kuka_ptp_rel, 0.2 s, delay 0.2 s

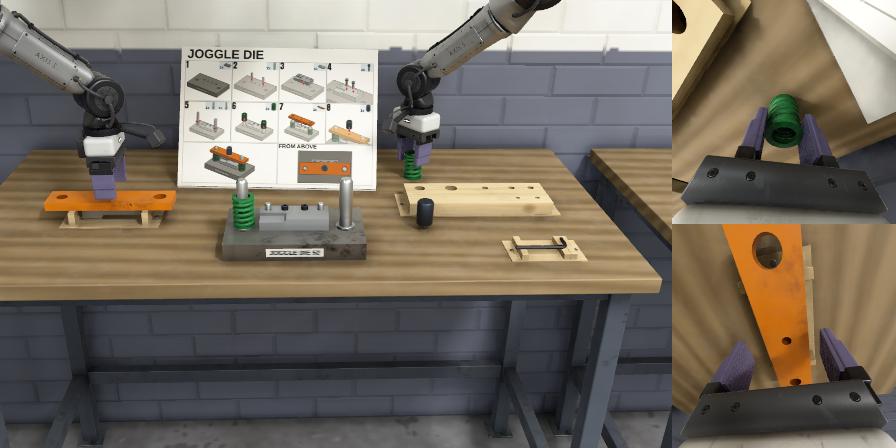R joints -32 47 -81 93 -37 -48 35, -188 -273 72, 2 1 -100, 96 -28 2, 80. L joints -9 48 -119 82 -40 -49 -108, -208 365 49, 0 0 -100, -93 -36 0, 39. Torso joints 711. Base. Camera 1181 -300 636, -85 30 -44, 32 95 2

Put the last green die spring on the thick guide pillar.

L: PTP_REL {A1 0.75, A2 3.45, A3 -0.48, A4 7.08, A5 0.80, A6 -2.97, A7 -3.18}
L: GRIP(29.1)
